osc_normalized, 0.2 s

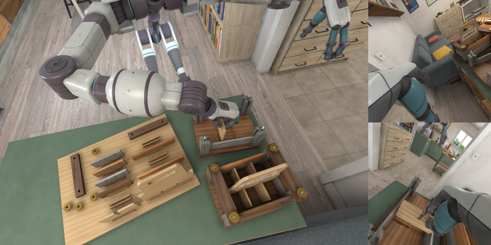R 788 70 885, 1 2 -100, 22 97 2, 0, tips 20 47 152, 33 66 154, 7 67 155. L 680 499 1045, 0 1 -100, -100 -1 0, 119, tips 21 14 152, 30 -130 154, 6 -130 154. Camera 1088 -155 1523, -49 11 -86, 34 94 -7

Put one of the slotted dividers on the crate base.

[-0.002, 0.002, -0.161, -0.036, 0.009, 0.000, 1.00, 0.000, 0.000, 0.000, 0.000, 0.000, 0.000, 0.001, -0.007, -0.006, 0.000, -0.001, 0.000, 0.000, 0.000, 0.000, -1.00, 0.000, 0.000, 0.000, 0.000, 0.000, 0.000, 0.000, 0.000, 0.000]
